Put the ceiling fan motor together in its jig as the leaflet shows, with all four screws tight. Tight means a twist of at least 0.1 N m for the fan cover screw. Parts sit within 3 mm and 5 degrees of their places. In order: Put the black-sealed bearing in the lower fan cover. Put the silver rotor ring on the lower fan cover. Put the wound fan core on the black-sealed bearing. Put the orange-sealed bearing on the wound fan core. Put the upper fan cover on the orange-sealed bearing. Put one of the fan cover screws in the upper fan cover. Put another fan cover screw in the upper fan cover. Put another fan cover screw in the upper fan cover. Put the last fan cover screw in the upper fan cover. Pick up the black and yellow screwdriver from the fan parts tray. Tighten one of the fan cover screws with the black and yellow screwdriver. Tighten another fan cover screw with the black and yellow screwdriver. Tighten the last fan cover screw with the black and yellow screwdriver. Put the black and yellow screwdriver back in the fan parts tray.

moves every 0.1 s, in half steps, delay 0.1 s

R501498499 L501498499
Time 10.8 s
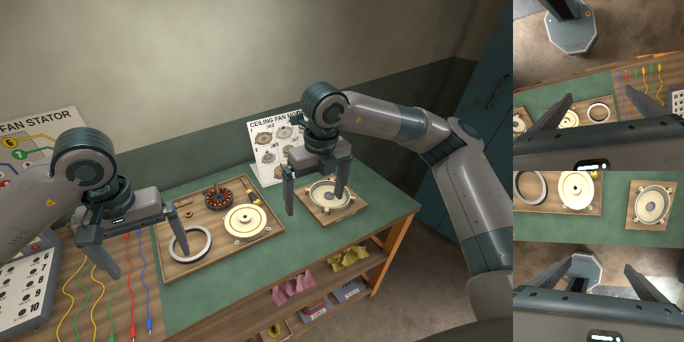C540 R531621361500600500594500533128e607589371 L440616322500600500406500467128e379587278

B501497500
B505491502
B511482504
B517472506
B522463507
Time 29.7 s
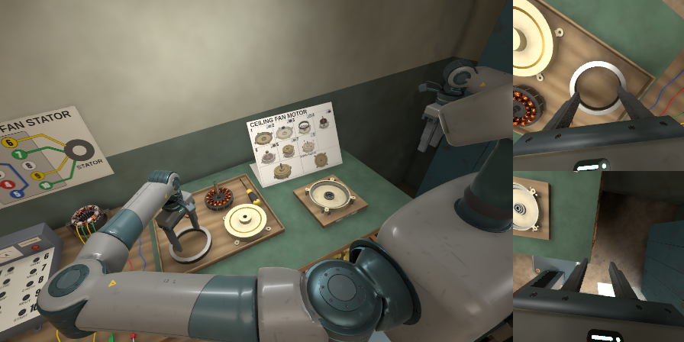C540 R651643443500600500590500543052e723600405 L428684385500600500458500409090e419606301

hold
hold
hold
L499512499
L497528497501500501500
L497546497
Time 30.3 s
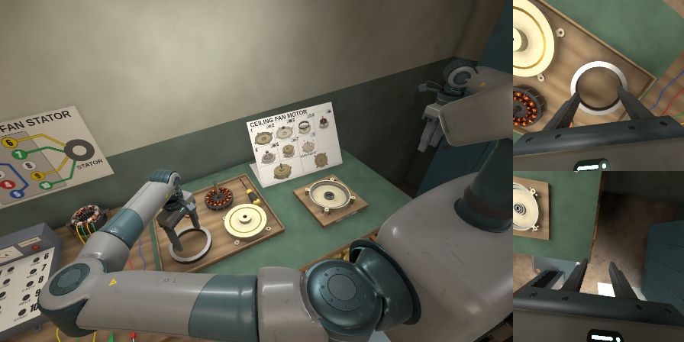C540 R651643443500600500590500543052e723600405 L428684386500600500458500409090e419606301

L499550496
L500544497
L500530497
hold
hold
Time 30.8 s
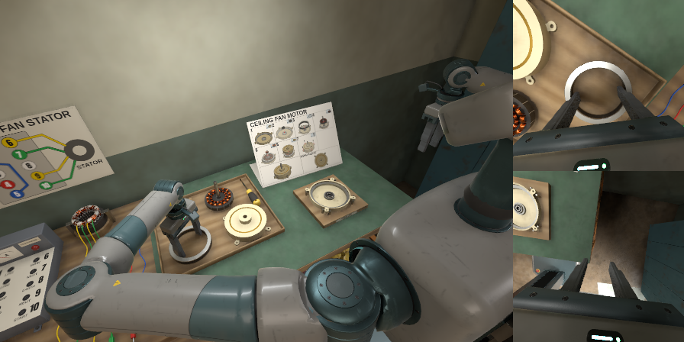C540 R651643443500600500590500543052e723600405 L428694385500600500458500409090e420610302

hold
hold
L500498500500500500526
L500496500
hold
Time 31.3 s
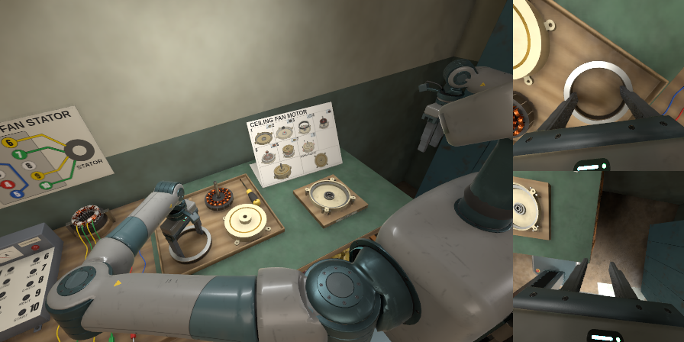C540 R651643443500600500590500543052e723600405 L428694385500600500458500409104e420610302

L501492499e500492503
L501482499e500486506
L501466499
L507440502
L518422505
L546414514
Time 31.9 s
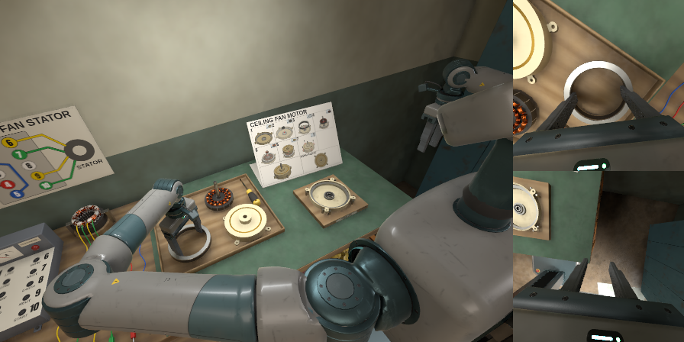C540 R651643443500600500590500543052e723600405 L428691385500600500458500409104e419608302

L574420524
L599438533
L615460538
L622480540e514486577
L623490538e518490584
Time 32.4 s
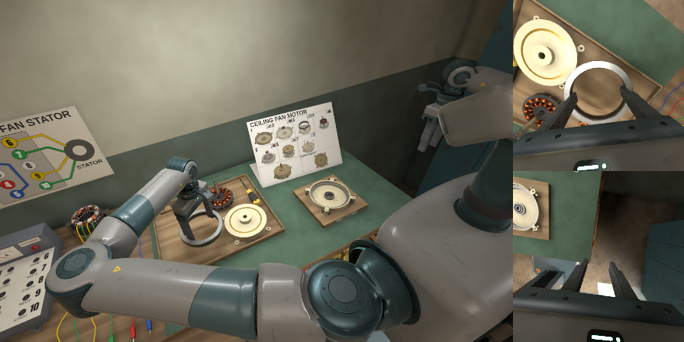C540 R651643443500600500590500543052e723600405 L443677391499600500458500409105e420604309

L623494538
L623498538
L622498540
L625498540
L623498541
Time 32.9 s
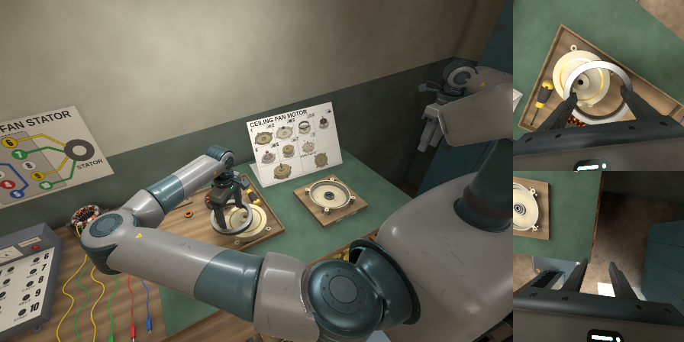C540 R651643443500600500590500543052e723600405 L470676400499600500458500409105e425603328

L625498540e550500604
L623498538e557498603
L623498538e563498603
L622498537e571502600
L622498540e576502599
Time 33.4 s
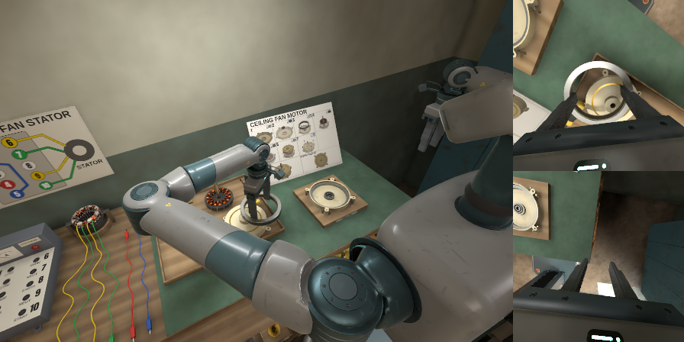C540 R651644443500600500590500543052e723599404 L496677410499600500458500409105e436603351

L622498540
L622496540
L622498537
L622498537
L620498538
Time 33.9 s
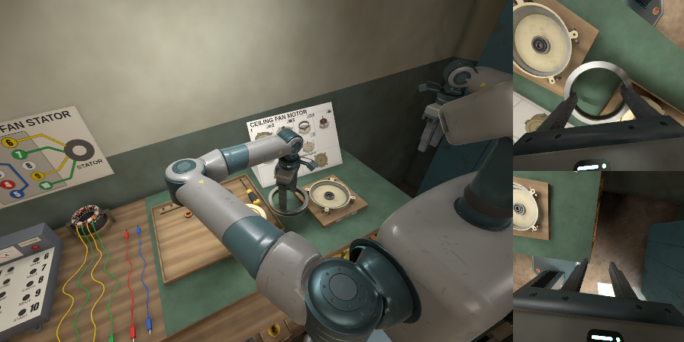C540 R651644443500600500590500543052e723600404 L523678419499600500458499409105e453604371

L622498540
L622498540
L620498538
L612498535
L597500530
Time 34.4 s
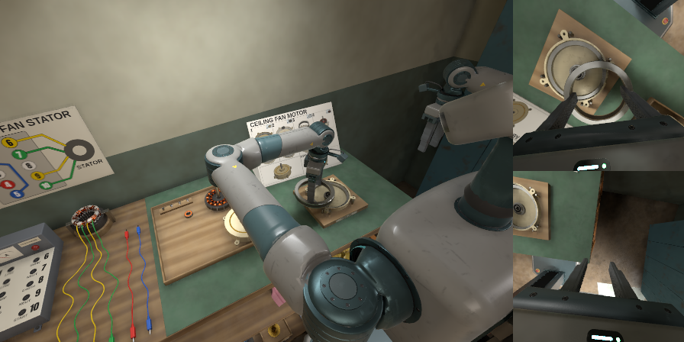C540 R651644443500600500590500543052e723600405 L549679428499600499458499409105e476606387

L569510521
L541518511
L515516502
hold
hold
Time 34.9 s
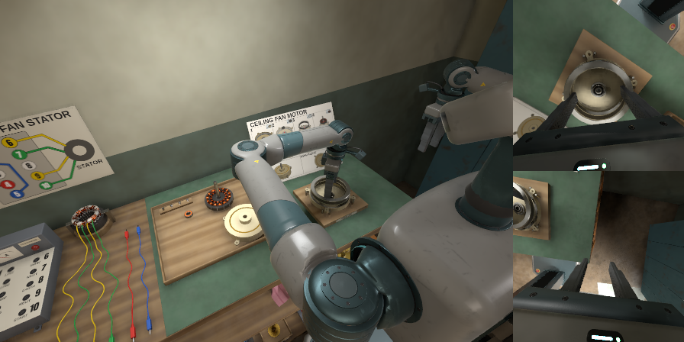C540 R651644443500600500590500543052e723600405 L564683433499600500458499409105e489608393

hold
hold
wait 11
L500494497
L500498497
L502500496
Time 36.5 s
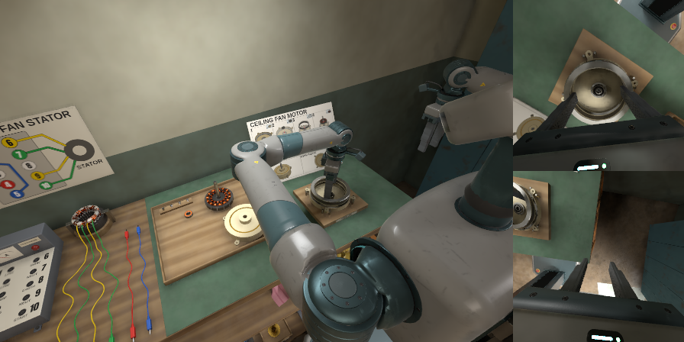C540 R651644443500600500590500543052e723600405 L564683433500600500458500409105e489609393

L500504494
L499504496
L499504496
L500502497
L500502497
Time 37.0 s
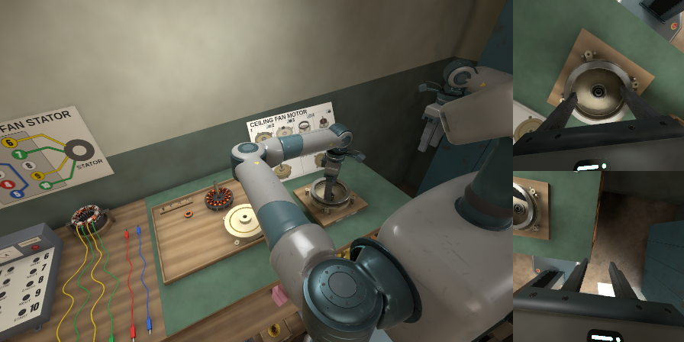C540 R651644443500600500590500543052e723600405 L564685433500600500458500409105e489610393

L500504497
L500504497
L500504497
L500504497
L497504497
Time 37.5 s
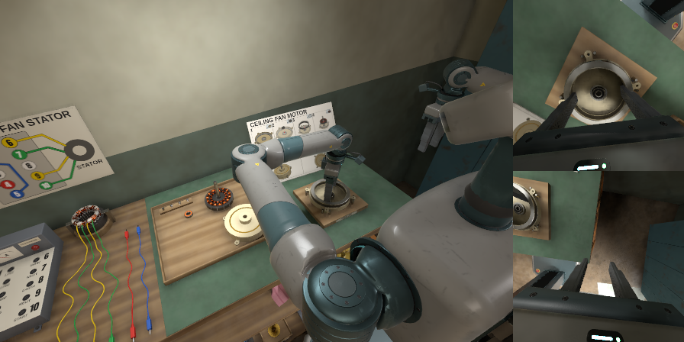C540 R651644443500600500590500543052e723600405 L564687433500600500458500409105e489611393

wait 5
L499504496500500500490
L499504496500500500490
L499504496500500500490
hold
hold
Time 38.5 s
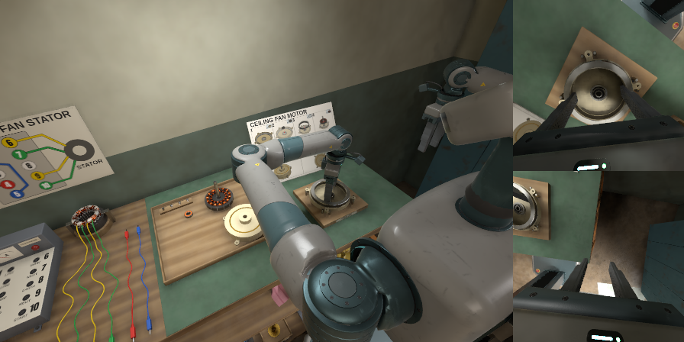C540 R651644443500600500590500543052e723600405 L564687433500600500458500409105e489611393

L497504497500500500490
L499498499500500500460
L499498499500500500464
hold
hold
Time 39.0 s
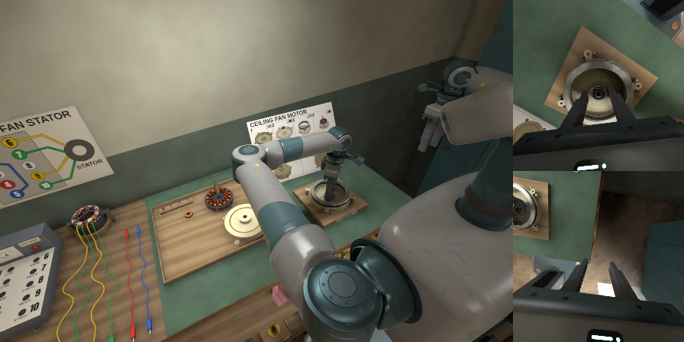C540 R651644443500600500590500543052e723600405 L564688433500600500458500409050e489612393

L499488496
L499468496
L493442498
L480420499
L452416501
L418436503
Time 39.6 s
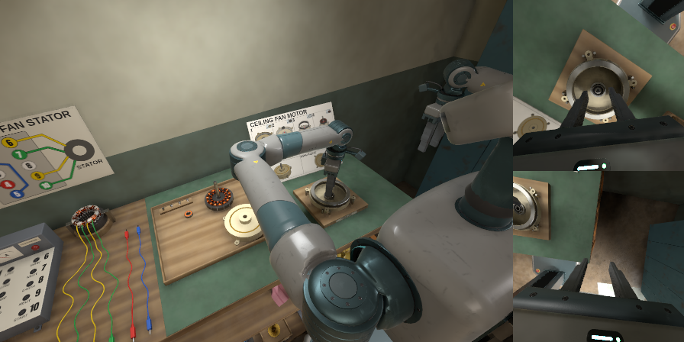C540 R651644443500600500590500543052e723600405 L563680433500600500458500409050e488607393

L389458505
L374476505
L370480507
L371482505e417484449
L371482505
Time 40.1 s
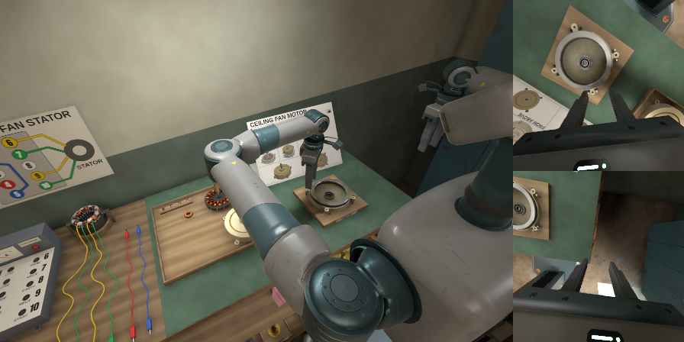C540 R651643443500600500590500543052e723600405 L541671434500600500458500409050e471601385

L371482505
L371484505
L370484507
L370484507
L368482505
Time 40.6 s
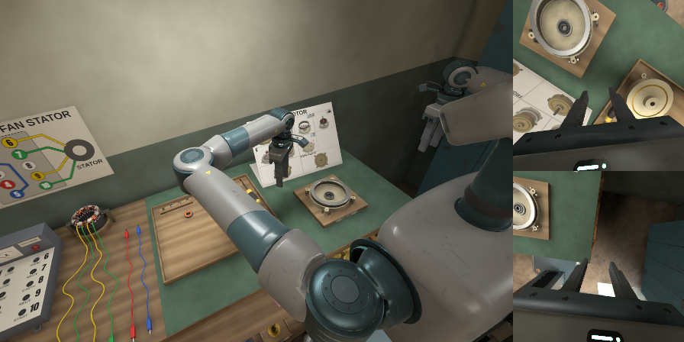C540 R651644443500600500590500543052e723600405 L513667436500600500458500409050e455599373

L370482504
L368482505
L370482507
L370482507
L371482505
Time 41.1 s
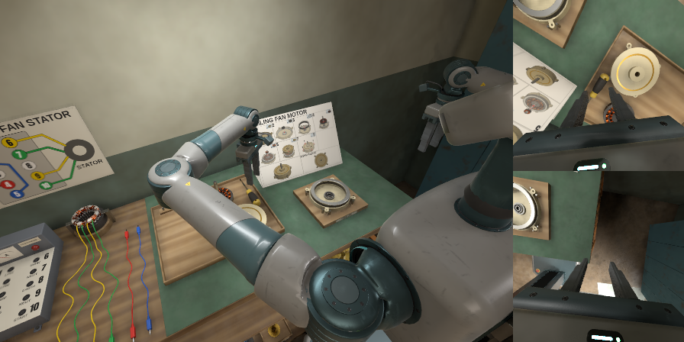C540 R651643443500600500590500543052e723600404 L485664437500600500458500409050e445598362

L371484505
L374484505
L382486506
L402494504
L431510502
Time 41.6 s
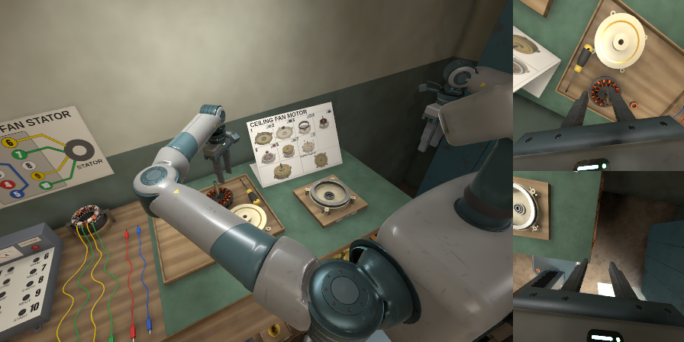C540 R651644443500600500590500543052e723600404 L457660439500600500458500409050e440597356

L460518499
L482516498
hold
hold
hold
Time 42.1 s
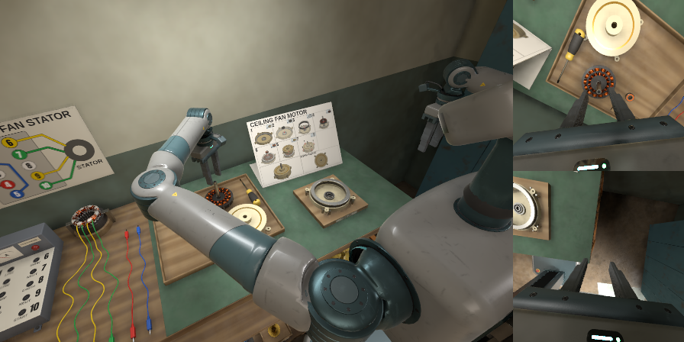C540 R651644443500600500590500543052e723600404 L448663440500600500458500409050e439599355

hold
hold
L497498497
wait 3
L500518494
L500538494
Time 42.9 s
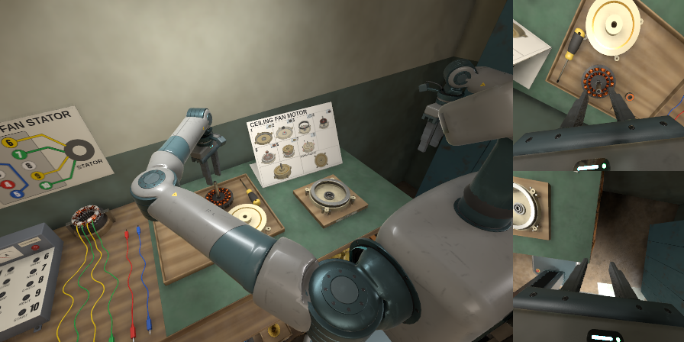C540 R651644443500600500590500543052e723600404 L448663440500600500458500409050e439599354

L500562494
L500570497e501532504
L500562497
L500542497
L500520497
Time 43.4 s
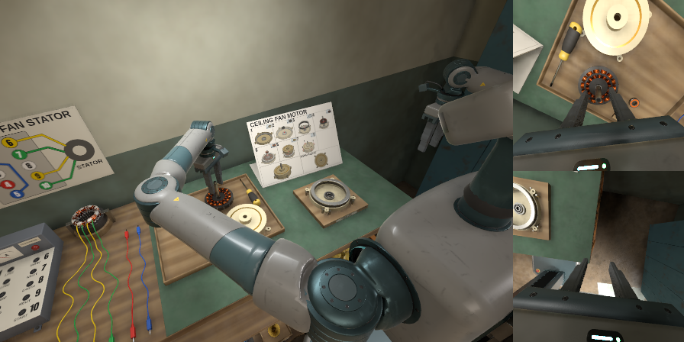C540 R651643443500600500590500543052e723600404 L448675439500600500458500409050e439604354

hold
hold
hold
L499498499501500499460
L499498499501500499460
L497498497500500500462
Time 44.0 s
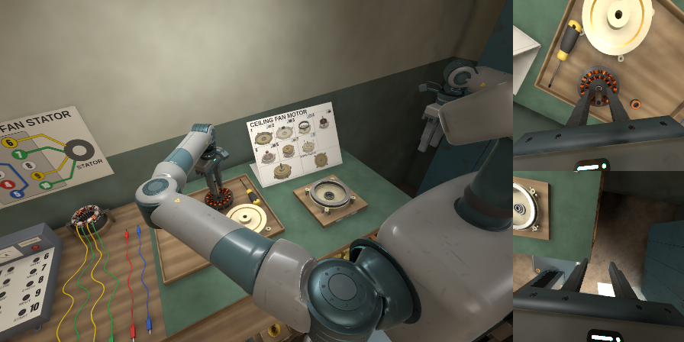C540 R651644443500600500590500543052e723600404 L448677439500600500458500409023e438605354

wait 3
L500498497
L500494497
L500488497
L500478497
L503462497
L509442497
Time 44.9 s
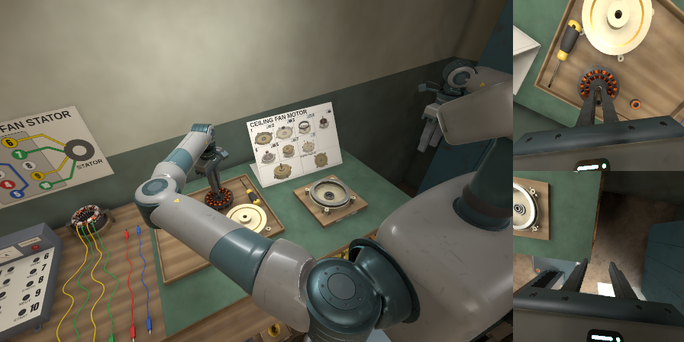C540 R651644443500600500590500543052e723600404 L448677439500600500458500409014e438605354

L527426497
L553412495
L581420493
L606436491501500499500
L622460490
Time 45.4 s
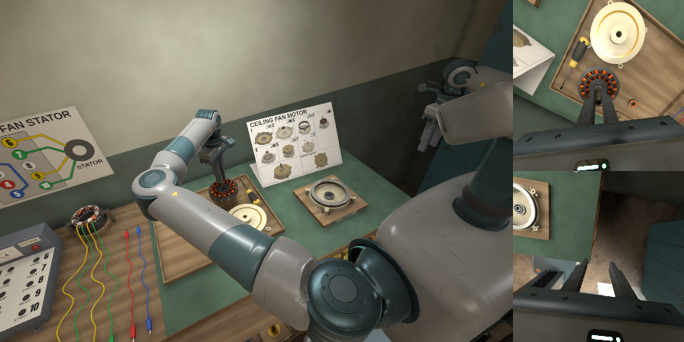C540 R651643443500600500590500543052e723600404 L457663439499600500458500409014e439599355

L629472489
L631476491
L629476489e537484542
L631476488e540484542
L631476488e546488550
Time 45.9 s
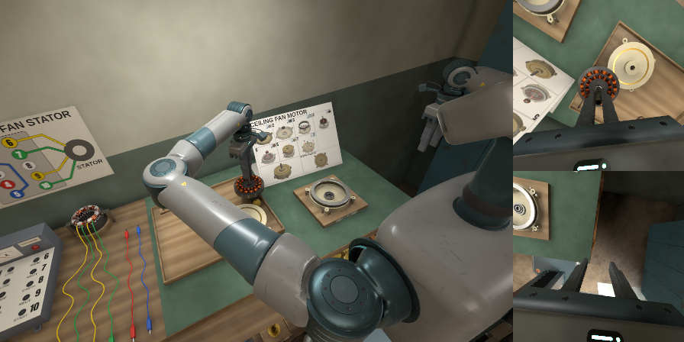C540 R651644443500600500590500543052e723600404 L485659437500600500458500409014e444596361

L631476488e552490553
L629476489e555490553
L628478488e562484555
L628476488e567482555
L628476488e569486553
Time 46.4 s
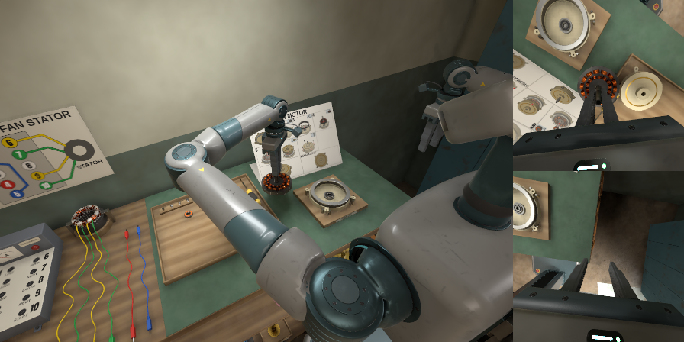C540 R651644443500600500590500543052e723600404 L513657436500600500458500409014e454594372

L629476489e575486554
L629476489e579484552
L629478489e587482553
L628480488e590486550
L628484488e593490547
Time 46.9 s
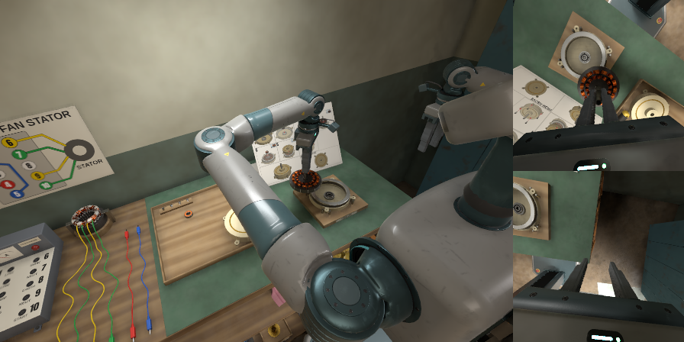C540 R651644443500600500590500543052e723600404 L541654434500600500458500409014e470590383

L616500487e589502543
L597522489e577512535
L567538492e553526525
L536542494e531530515
L511530498e512526508
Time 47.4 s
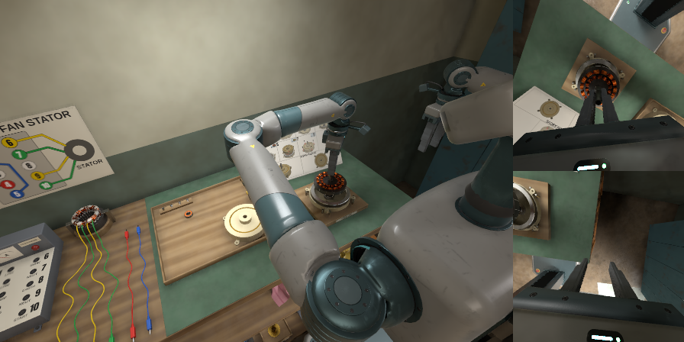C540 R651644443500600500590500543052e723600405 L563659433500600500458500409014e487591392

Le506510503
L499498496
L499490496
hold
hold
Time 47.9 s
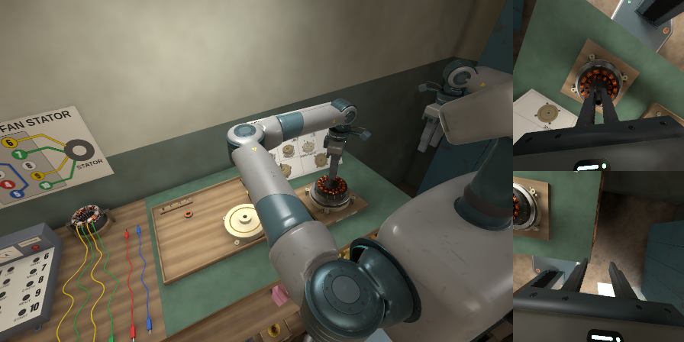C540 R651644443500600500590500543052e723600405 L564663433500600500458500409014e489595393

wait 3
L499488496
hold
hold
L497490497
L497494497
L497498497
L499500496
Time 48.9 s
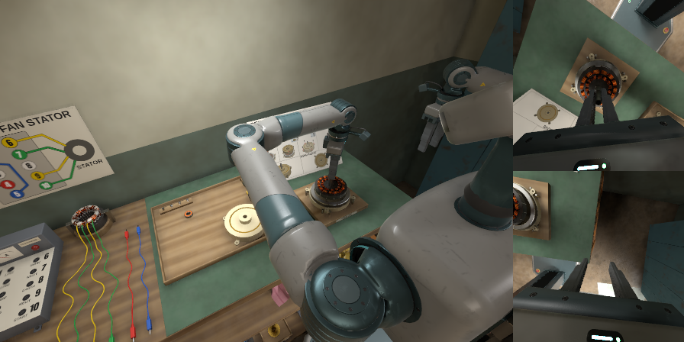C540 R651644443500600500590500543052e723600405 L564663433500600500458500409014e488595393

L500500497
L500500497
L500500497
L499498496
L500498494
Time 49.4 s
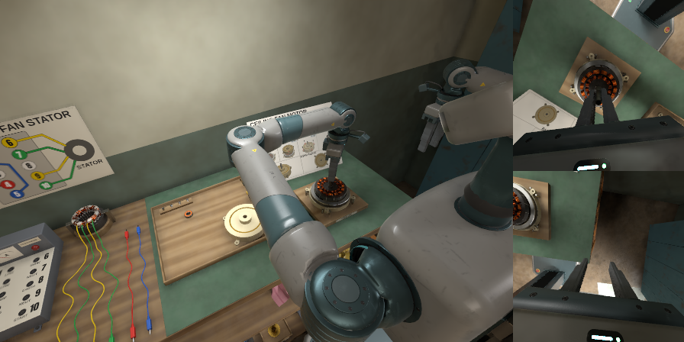C540 R651644443500600500590500543052e723600405 L564666433500600500458500409014e488596393

L499498496
L499500496
L500500497
L499502496
L499500496
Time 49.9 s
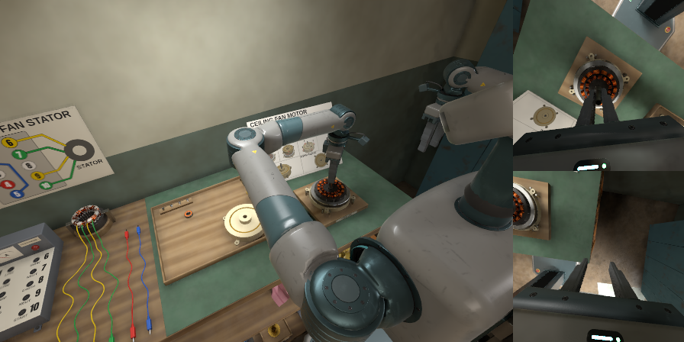C540 R651644443500600500590500543052e723600405 L564668433500600500458500409014e488598393

L499498496
L499498496
L499500496
L497500497
L499500499
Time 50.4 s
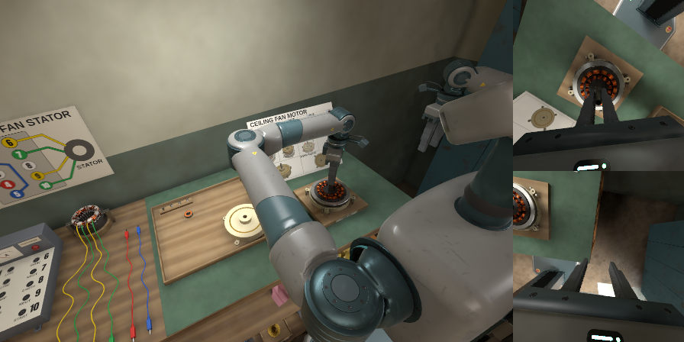C540 R651644443500600500590500543052e723600405 L564670433500600500458500409014e488599393

L499500499
L499498496
hold
hold
hold
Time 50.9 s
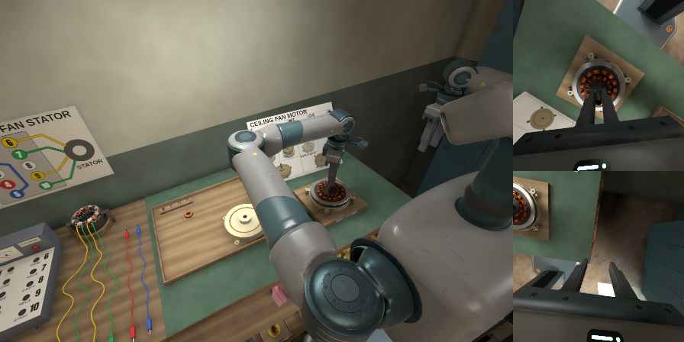C540 R651644443500600500590500543052e723600405 L564671433500600500458500409014e488600393

L500490497
hold
hold
hold
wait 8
L499498496500500500534
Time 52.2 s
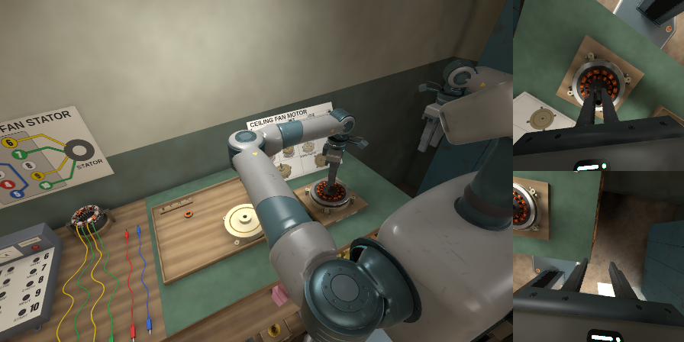C540 R651644443500600500590500543052e723600405 L564671433500600500458500409014e489600393

hold
L499500496
hold
L499498499
L497482497
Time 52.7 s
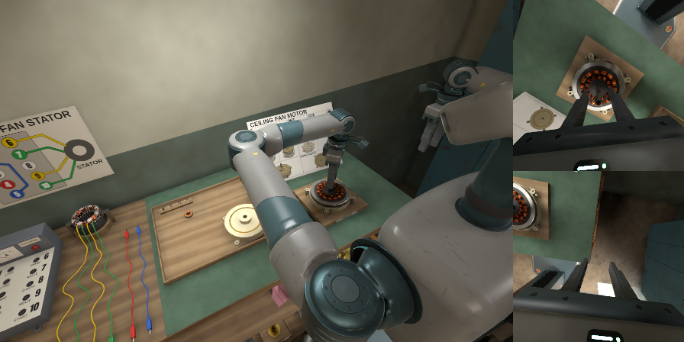C540 R651644443500600500590500543052e723600405 L564671433500600500458500409048e489600393

L497458497
L497426497
L494402497
L470400495500498500500
L437414493500496500500
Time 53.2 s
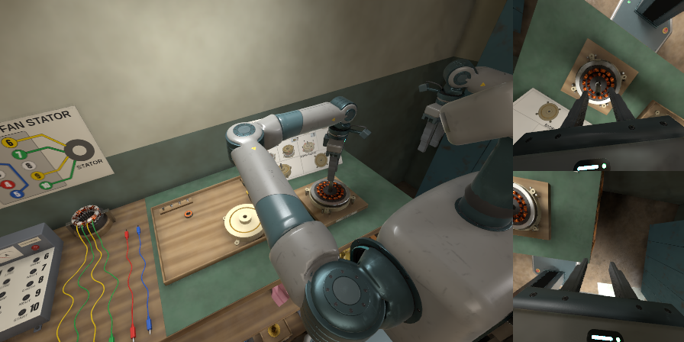C540 R651644443500600500590500543052e723600405 L563659433500600500458500409048e488594392

L401452491500494500500
L377490489500494500500
L369516488500494500500
L369528488500494500500
L372530488500494500500
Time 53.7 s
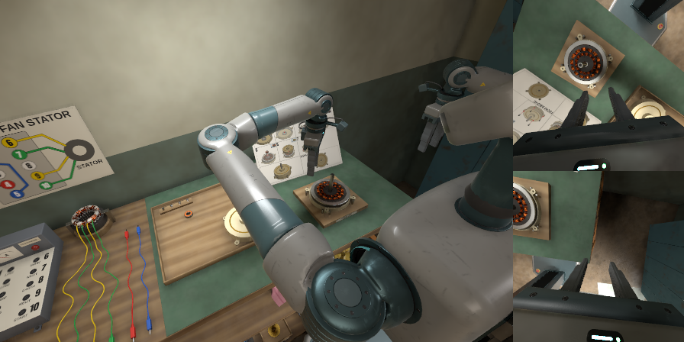C540 R651644443500600500590500543052e723600405 L541653431500600501462501408048e473589384

L370532487500494500500
L369530488499492501500
L367532487499492501500
L369532488499492501500
L367530490501494501500e436520437
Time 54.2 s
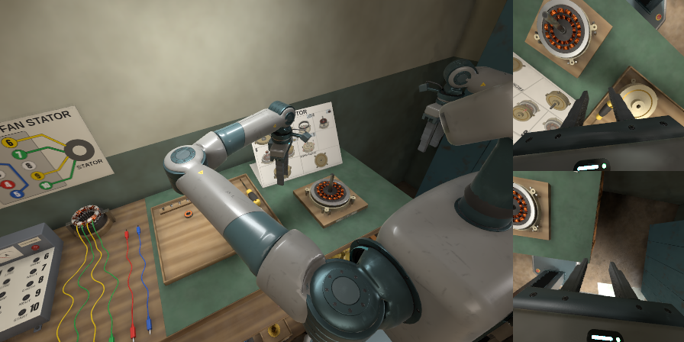C540 R651644443500600500590500543052e723600405 L513660429501600500467500406048e453595371

L367530490501494501500e440516436
L369530488501494501500e444514434
L369532488500492500500
L369530488500492500500
L369528488500492500500
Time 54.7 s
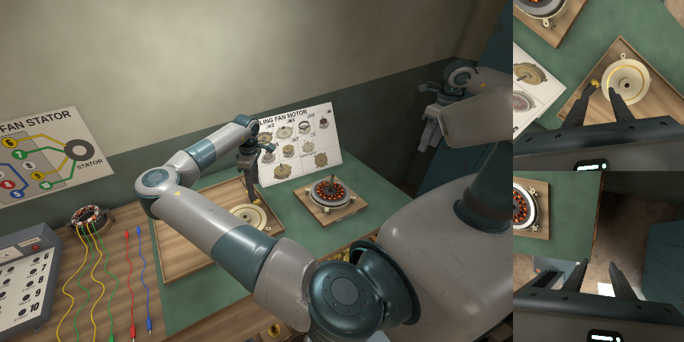C540 R651644443500600500590500543052e723601405 L485667427500600500471500404048e440599356

L369530488501494501500
L369532488501494501500
L369532488501494501500
L369530488500494500500
L370530490499492501500
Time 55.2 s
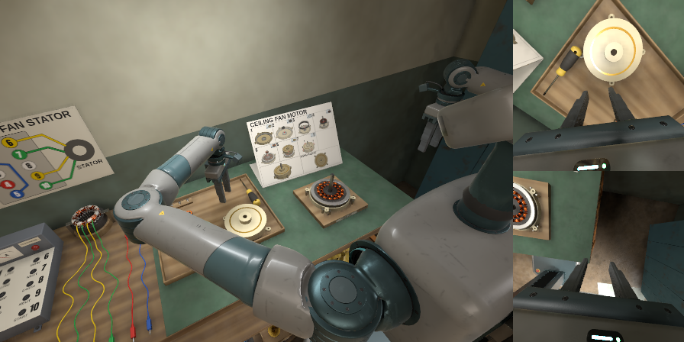C540 R651644443500600500590500543052e723601405 L456674425501600501476501403048e432604344

L370530490500492503500e488508476
L370532490500492503500
L376528490501494501500
L389526489501494501500
L410520491
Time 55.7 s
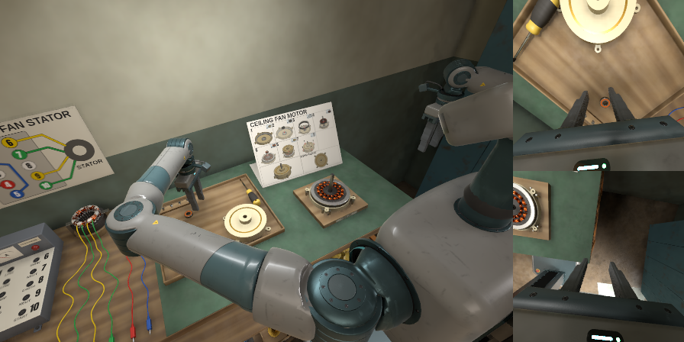C540 R651643443500600500590500543052e723600404 L429681423501600500481500402048e429607338

L431516493
L458508496501498501500
hold
hold
hold
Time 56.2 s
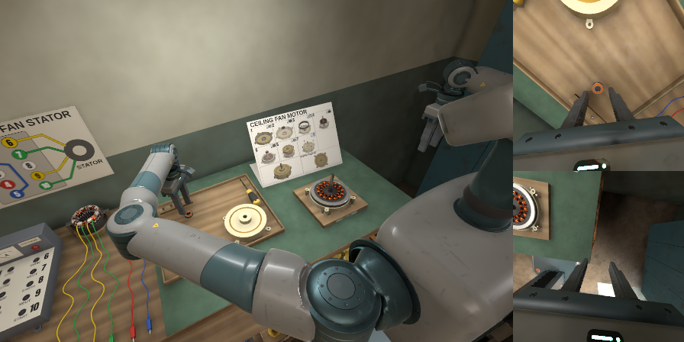C540 R651643443500600500590500543052e723600404 L417684422500600500483500401048e429609337

hold
hold
L501498499
L503498500
hold
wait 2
